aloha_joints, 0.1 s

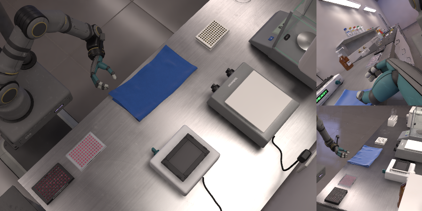R joints -92 45 -8 103 123 -96 55, 284 304 956, 99 5 -13, 5 -100 0, 34, tips 13 16 104, 17 62 105, 4 63 106. Torso joints 531. Camera 862 -77 2295, -26 30 -92, 74 67 1
[-1.614, 0.785, -0.145, 1.804, 2.144, -1.679, 0.963, 0.42, 0.013, 0.016, 0.104, 0.017, 0.062, 0.105, 0.004, 0.063, 0.106, 0.531]

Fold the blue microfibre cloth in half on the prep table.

[-1.602, 0.765, -0.143, 1.806, 2.143, -1.668, 0.933, 0.45, 0.013, 0.014, 0.104, 0.017, 0.064, 0.105, 0.004, 0.065, 0.106, 0.531]
